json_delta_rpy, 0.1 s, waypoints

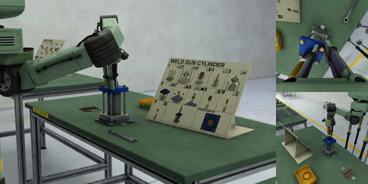R 631 28 173, 11 11 -99, -94 -31 -14, 19. Base. Camera -193 -1353 408, 56 81 -17, 82 -57 0

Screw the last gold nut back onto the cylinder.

{"arm": {"position": {"x": 1.6, "y": 1.5, "z": 0.1}, "rotation": {"roll": -2.2, "pitch": -1.3, "yaw": 16.6}}, "base": {"forward": -0.1, "left": -0.1, "turn_left": 0.0}}
